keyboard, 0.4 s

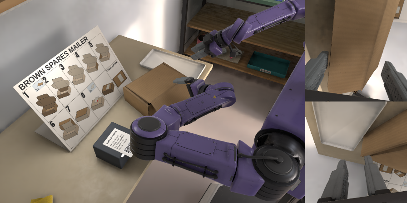R 169 646 884, -68 68 28, -10 29 -95, 30. L 102 710 714, -58 52 63, -36 -85 38, 90. Base. Camera 794, -2 73 68, 100 2 0

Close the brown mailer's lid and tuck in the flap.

R> x1 L> r32
